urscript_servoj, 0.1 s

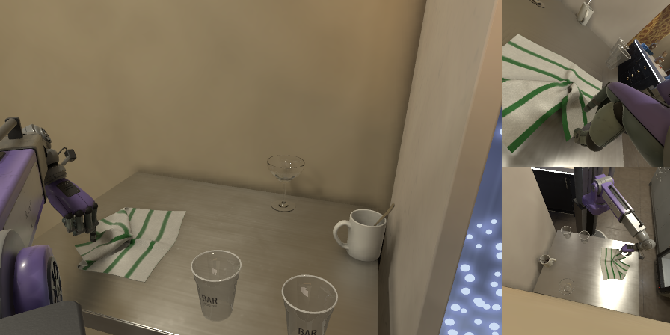R joints 6 84 132 -24 -109 134, 586 -132 44, 4 3 -100, -79 -61 -5, 18, tips 15 22 122, 15 73 123, 6 36 87, -9 32 78, -18 32 70. Torso joints 709. Camera -254 -112 526, 81 -44 -38, -47 -88 2
servoj([0.0970, 1.4746, 0.132, -0.4196, -1.9055, 2.3360])
rq_move(206)
set_thumb([0.015, 0.022, 0.122])
set_index([0.015, 0.073, 0.123])
set_middle([0.006, 0.036, 0.087])
set_ring([-0.009, 0.032, 0.078])
set_little([-0.018, 0.032, 0.070])
set_torso([0.709])

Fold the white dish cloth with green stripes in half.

servoj([0.0926, 1.4416, 0.144, -0.3809, -1.9183, 2.4358])
rq_move(207)
set_middle([0.007, 0.036, 0.087])
set_ring([-0.009, 0.031, 0.077])
set_little([-0.018, 0.033, 0.071])
